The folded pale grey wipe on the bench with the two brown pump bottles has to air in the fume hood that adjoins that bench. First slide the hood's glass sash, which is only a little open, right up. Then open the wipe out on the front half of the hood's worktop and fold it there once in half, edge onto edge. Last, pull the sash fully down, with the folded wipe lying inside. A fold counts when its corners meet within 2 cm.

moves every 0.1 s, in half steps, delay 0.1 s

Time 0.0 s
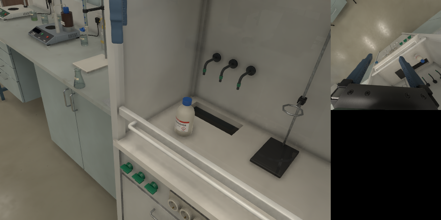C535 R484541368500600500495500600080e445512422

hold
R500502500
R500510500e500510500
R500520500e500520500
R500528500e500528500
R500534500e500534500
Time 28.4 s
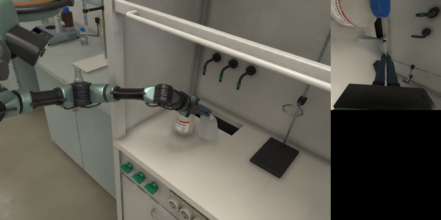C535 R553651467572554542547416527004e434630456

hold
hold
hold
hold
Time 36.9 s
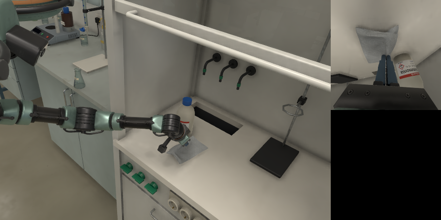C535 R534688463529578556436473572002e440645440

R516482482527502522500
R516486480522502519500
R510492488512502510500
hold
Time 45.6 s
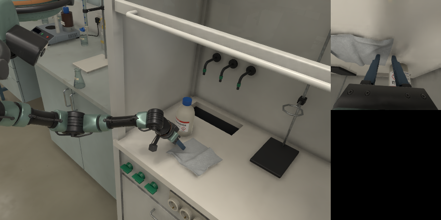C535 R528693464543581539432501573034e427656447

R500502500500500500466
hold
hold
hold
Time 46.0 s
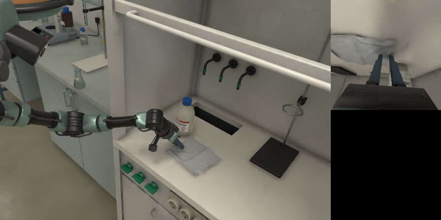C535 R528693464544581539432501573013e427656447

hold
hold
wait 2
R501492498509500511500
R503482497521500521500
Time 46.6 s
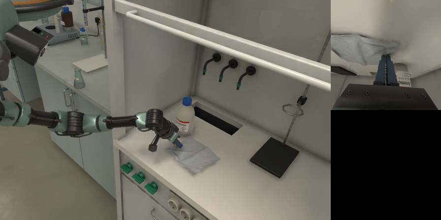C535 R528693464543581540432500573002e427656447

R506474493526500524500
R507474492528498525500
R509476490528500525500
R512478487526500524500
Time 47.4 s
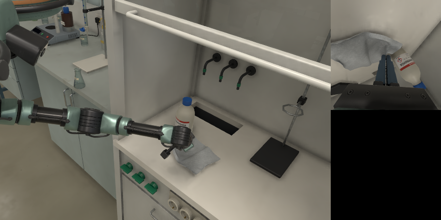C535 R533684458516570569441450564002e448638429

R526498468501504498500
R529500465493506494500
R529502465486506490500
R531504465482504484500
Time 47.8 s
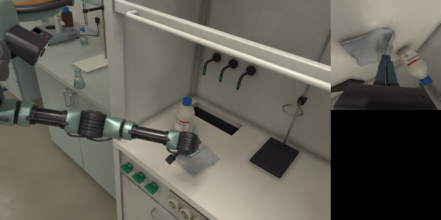C535 R539684451520571567443453567002e452634419

R531508465477504479500
R529512465473504478500
R528516467475506480500
R525518470476504483500
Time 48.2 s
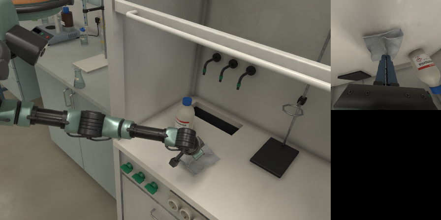C535 R545686443533578553439474575002e450636422

R520520475479504486500
R516520480485504487500
R513516485
R509512490499500498514
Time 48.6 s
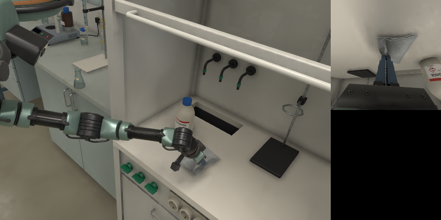C535 R550690438542581541440491579002e448640424

R506506493
hold
hold
R498498499500500500504
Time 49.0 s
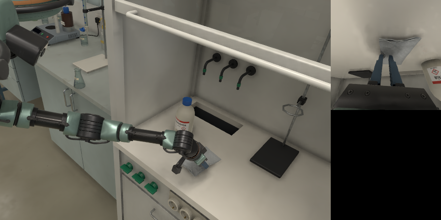C535 R551691437543580542440491579016e449640423

R497488497
R491476495498500499510e496498520
R481454494496500499500
R468438497495500496510
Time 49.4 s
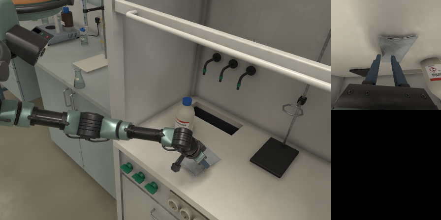C535 R549687436543581541440492579030e448640425

R458434500493500496500
R455440506493500496504
R465456506493500496500
R477474506495500496500
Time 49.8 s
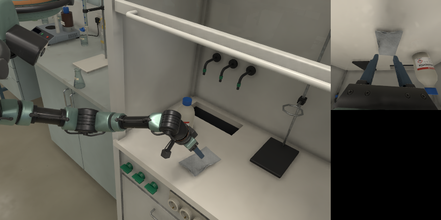C535 R540673437546581537440498580044e443643435

R489488503
hold
R500500500
hold
R501498498
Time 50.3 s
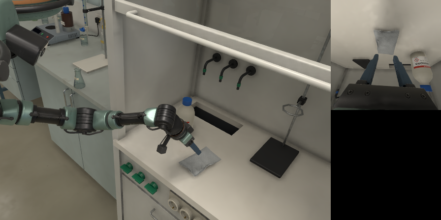C535 R538671437547581535440500580044e441645438

R498484491499496498500
R496466484498494491500
R494438471497490482500e503492503
R488416461496486478500e508486500
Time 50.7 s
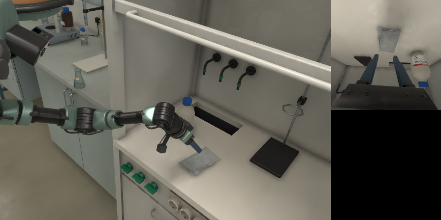C535 R538666435549579536437504578044e441644437

R488404455495486474500e510486495
R491400454494486469500e511486491
R492398456493488467500
R490398455491492466503
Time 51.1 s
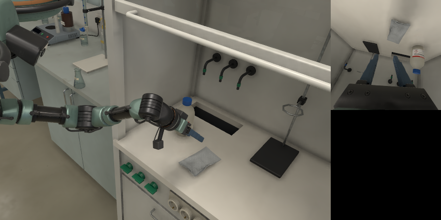C535 R535644425562568539432521570044e443641436

R489398453489494466500
R489398451490494464500e514478487
R487398451486494463500
R485398452483494464500
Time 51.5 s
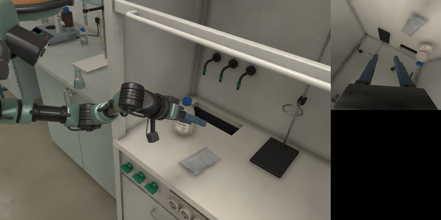C535 R533622414576553537438545564047e446638434

R485398450481494463500
R483398449479496463500e518472474
R481398451475496464500e516472473
R480398453473494463500e518466468
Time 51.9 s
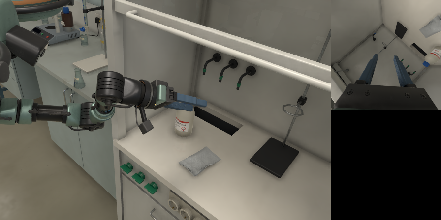C535 R529599403587535533451569553047e450633428

R480398455469492464500
R479396457467492463500
R481394465461490464500
R484394475456488464500e512454451
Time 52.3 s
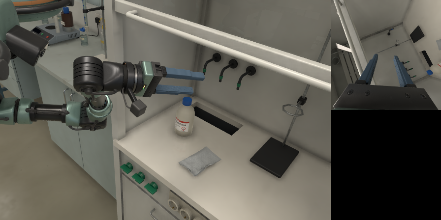C535 R525576393593519532471591531047e454625419

R494396492451486467500e508448457
R507408510450486471500e506450466
R535448523468492482500
R556486529
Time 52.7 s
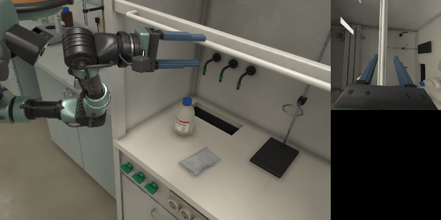C535 R525556393593510537492599494047e456614409

R555504524499500498500
R541506516501500498460
R521502508500500500460
R505502504500500500460
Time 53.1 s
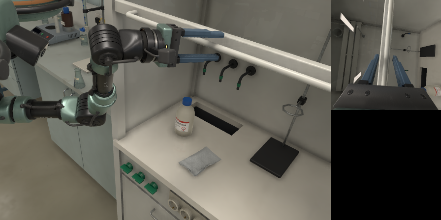C535 R535556398592509537493599492033e456613410

R500500500
hold
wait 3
R500514500
R500534500
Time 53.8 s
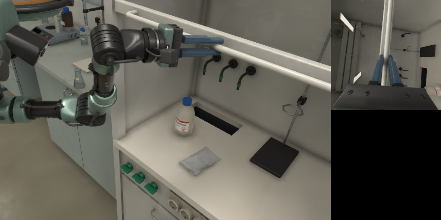C535 R535556398592509537493599492014e456613410

R500572500499500502500e496558515
R500604500e491578524
R500620500
R500622500
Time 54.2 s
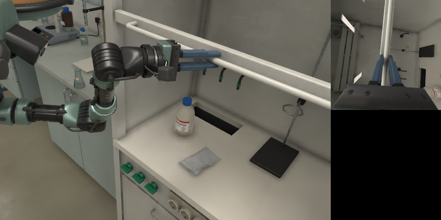C535 R535567398593507536495600493014e455623413

R500622500
R500622500e468582516
R500624500e462580516
R500624500e457580511
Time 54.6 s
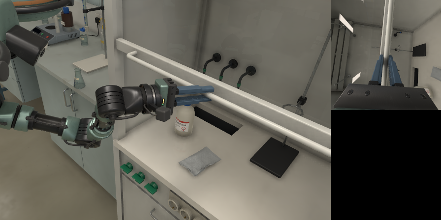C535 R535590398593507536495600493014e449642416

R500626500e452578507
R500626500e451574505
R500626500e448568502
R502626501e444564498
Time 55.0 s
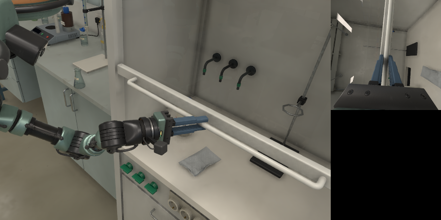C535 R535613398593507536495600493014e440658419

R502626501e443558496
R502628501e443554496
R502628501e445548495
R502628501e448542491
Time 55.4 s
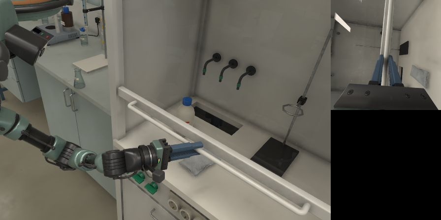C535 R535636398593507536495600493014e428670418

R502628501e449536489
R502628501e453530489
R502624501e462524489
R502618501e470518489
